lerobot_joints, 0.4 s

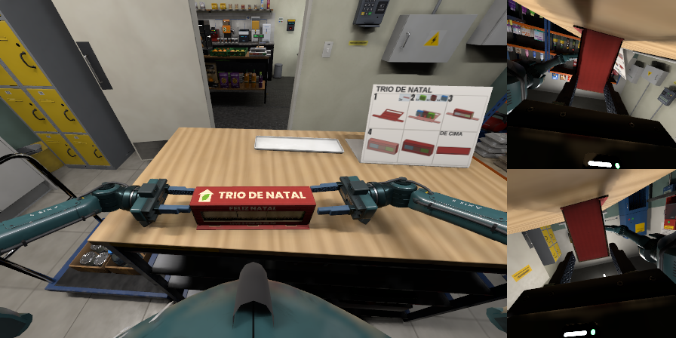R joints 53 69 -77 99 -13 58 -109, 404 -176 82, 0 99 -12, -100 0 0, 63. L joints 44 68 -68 98 -13 60 -110, 403 176 80, 0 -100 -6, 100 0 0, 48. Torso joints 412. Base. Head 0 41. Camera 113 0 447, 75 0 -66, 0 -100 0
{"right_j1.pos": 52.6, "right_j2.pos": 69.2, "right_j3.pos": -76.7, "right_j4.pos": 99.1, "right_j5.pos": -13.1, "right_j6.pos": 58.5, "right_j7.pos": -108.5, "right_grip.pos": 58, "left_j1.pos": 43.9, "left_j2.pos": 67.7, "left_j3.pos": -68.1, "left_j4.pos": 97.9, "left_j5.pos": -12.6, "left_j6.pos": 60.2, "left_j7.pos": -109.8, "left_grip.pos": 44, "t1.pos": 411.6, "forward.pos": 0.0, "left.pos": 0.0, "turn_left.pos": 0.0, "pan.pos": 0.0, "tilt.pos": 41.3}

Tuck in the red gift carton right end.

{"right_j1.pos": 52.5, "right_j2.pos": 68.8, "right_j3.pos": -76.7, "right_j4.pos": 99.5, "right_j5.pos": -13.3, "right_j6.pos": 57.7, "right_j7.pos": -108.3, "right_grip.pos": 58, "left_j1.pos": 43.9, "left_j2.pos": 67.7, "left_j3.pos": -68.1, "left_j4.pos": 97.9, "left_j5.pos": -12.6, "left_j6.pos": 60.2, "left_j7.pos": -109.8, "left_grip.pos": 44, "t1.pos": 411.6, "forward.pos": 0.0, "left.pos": -0.1, "turn_left.pos": 0.0, "pan.pos": -0.1, "tilt.pos": 41.3}
